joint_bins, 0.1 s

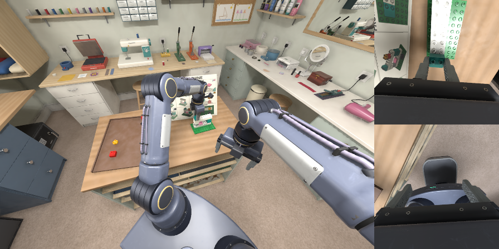R joints -78 24 -36 99 -1 75 43, 307 28 262, 0 0 -100, 0 -100 0, 110. L joints 8 40 -4 74 -19 64 -39, 555 326 103, 0 0 -100, -61 -80 0, 30. Torso joints 530. Base. Camera 35 45 691, 54 38 -75, 57 -82 0

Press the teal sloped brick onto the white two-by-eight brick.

128 128 128 128 128 128 128 255 128 128 128 128 128 128 128 105 128 128 128 128
